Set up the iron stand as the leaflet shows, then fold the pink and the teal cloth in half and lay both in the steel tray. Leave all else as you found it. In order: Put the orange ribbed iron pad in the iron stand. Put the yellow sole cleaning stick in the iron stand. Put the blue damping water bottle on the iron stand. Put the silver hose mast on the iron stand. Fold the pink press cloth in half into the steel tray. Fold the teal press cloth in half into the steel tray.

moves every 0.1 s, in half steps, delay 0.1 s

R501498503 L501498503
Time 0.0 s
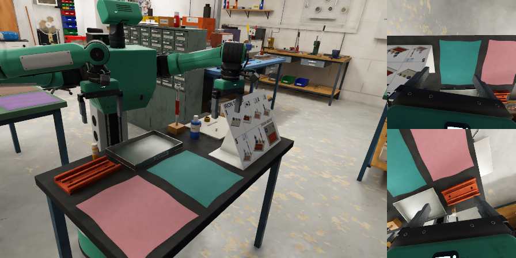C523 R427580450501600500423501436110e339540425 L533575465499600500423499436110e549532557

B498497501
B494489505
R496498502 B487477511
B481466516
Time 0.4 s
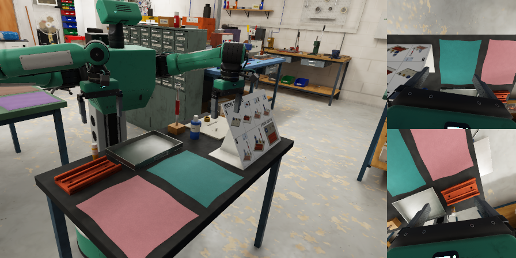C523 R426580450500600500424500435110e338540424 L532576466499600500424499435110e547532557

B476457520
B473451523
B470446525
B469443526
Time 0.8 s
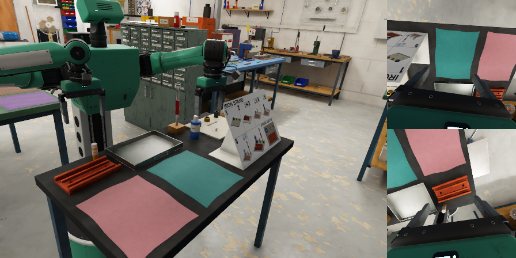C523 R409579447501600500429501430110e323540414 L514575470499600500428499430110e522532563

L499500502 B469443527
B471446525
B474452522
B477459519
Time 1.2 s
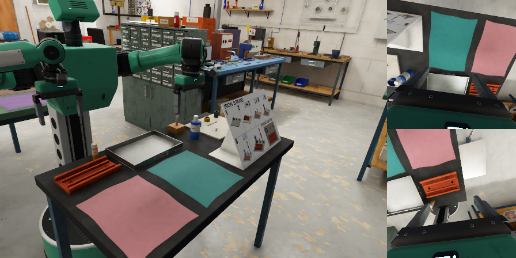C523 R394579442501600500433501425110e312540406 L497575473500600500433499426110e502532566

B482468515
B488479510
B495491504
hold
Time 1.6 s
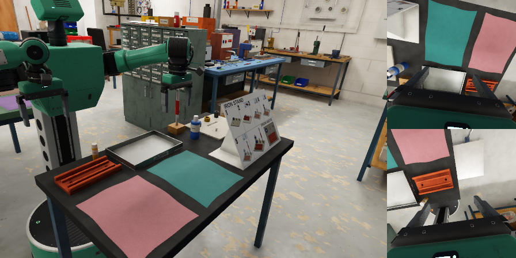C523 R386580439501600500436501423110e305540399 L487575474500600500436500423110e487532567

hold
hold
hold
R499500494500510500500 L483504501
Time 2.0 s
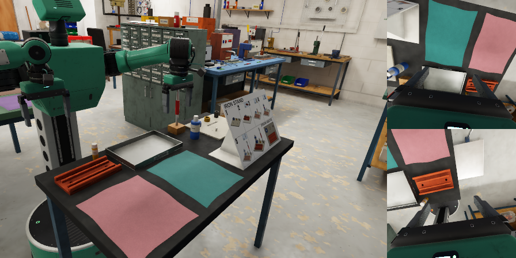C523 R387580440501600500436501423110e304540399 L488575474499600500436499423110e486532567

R507504486500522500500 L474516499500504500500
R513508480500540500500 L457528496500510500500
R513508477500554500500 L440536489500516500500
R510506478498564499500 L431536488500524500500
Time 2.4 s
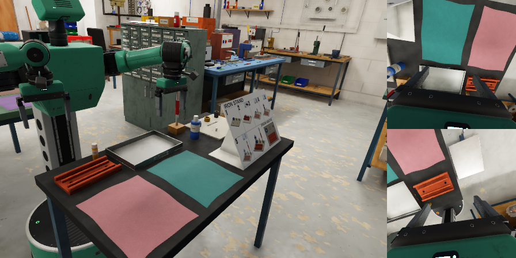C523 R389581435501600501418501443110e304541398 L479581473500600500431500428110e486535566

R508504481498568499500e502494501 L432534491500528500460
R506502484498568499500e501488503 L438532492500532500460
R506502487499568502500 L445530492499532502464
R506502487500570500500 L450528493499532502500
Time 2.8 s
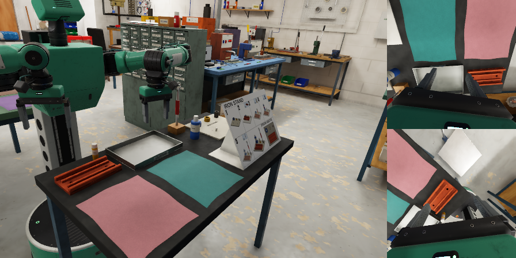C523 R390582432501600500401501483110e304539399 L468587471500600500418500442070e486537563

R508502488500570500500 L452526492500532500500e494510477
R505500489498568499500 L451524491500534500500e492506476
R505500489498568499460 L450524493500534500500
R505502489498568499460 L450528493500532500500
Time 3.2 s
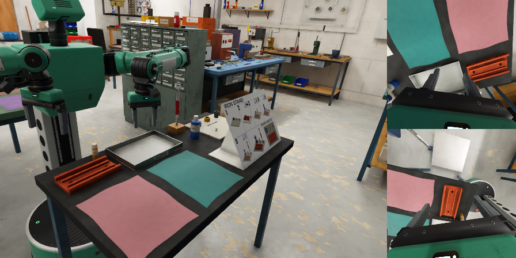C523 R392583428501600500408501540108e304539399 L456594468500600500406500467059e484540557

R506502487500570500460 L452528492500532500500
R506502487500570500469e506492502 L452526492500532500500
R505502489499568502500e506488502 L451526494500532500500
R505500489497568501500 L451526494500532500500
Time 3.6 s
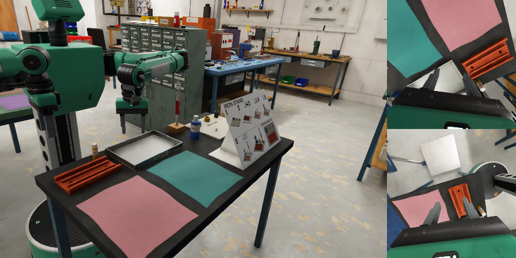C523 R393584425500600500435500576055e304538399 L447599466500600500401500487059e483542553

R507502490498568499500 L451528494499532502500
R507502490498570499500 L452528492499532502500
R507502490500570500500 L452528492500534500500
R507502490500568500500e506492502 L452528492500534500500
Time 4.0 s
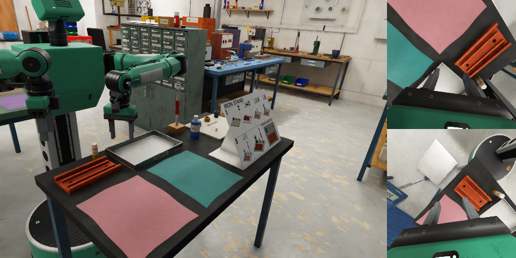C523 R394584422500600500481500598055e305537399 L437606464500600500401500511059e481546547

R507504490498568499500 L451528494500532500500
R507502490498570499500 L451528494500532500500
R507502490498570499500 L451530494498532499500e482514469
R505504489500568500500 L448534492498532499500e481514468
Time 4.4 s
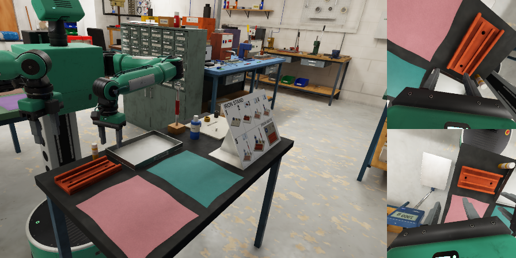C523 R396586419500600500538500593055e305536399 L425613462500600500407500538059e477551539

R505504489500568500500 L445536492500532500500
R507504490500570500500 L441542492499528502500
R507504490497570501500e509492501 L439546491499524502500
R507504490497568501500e509492501 L445544492500518500500
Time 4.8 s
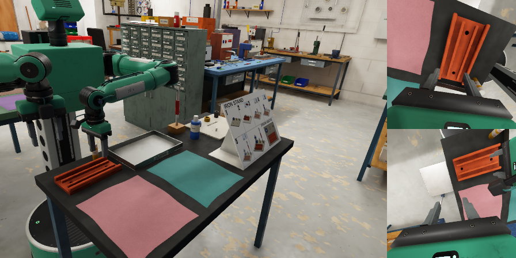C523 R397587416500600500578500562055e306535400 L413622459500600500417500556059e471556531

R507502490498568499500e509494501 L456536495500512500500
R507504490500570500500e507496500 L474520499
R508504491500570500500e509494501 L490508501
R508504491498568499500 L498502503
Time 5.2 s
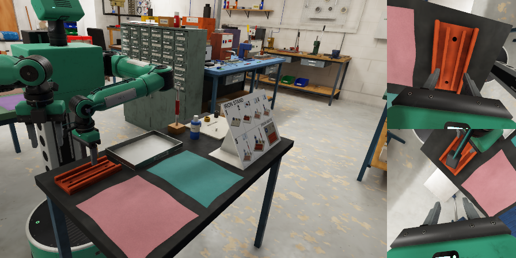C523 R399588414500600500598500522055e307534400 L407628458500600500421500561059e468559527

R507506490498568499500
R508506488498570499500
R509508487500568500500
R510512485500564500500
